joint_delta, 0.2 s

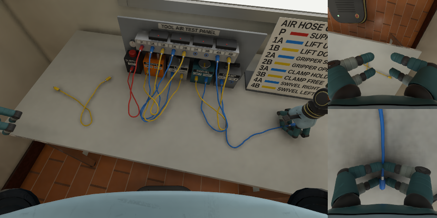R joints 72 78 -109 81 93 -54 -10, 392 -513 -9, 0 1 -100, 98 19 1, 0, tips 19 -7 108, 19 9 108, -19 13 107, -19 -14 107. L joints 93 110 -94 125 88 -89 -75, 302 453 191, 0 0 -100, 0 100 0, 28, tips 19 22 109, 19 -22 109, -19 -22 109, -19 22 109. Torso joints 752. Base. Head 0 60. Camera 116 3 616, 51 0 -86, 0 -100 0

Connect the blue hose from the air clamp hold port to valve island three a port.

R499499500501500498502500t500502499i500496498m500496499r500504499 L501498502500501497502501t500500500i500501500m500500500r500500500 T499 B500500500
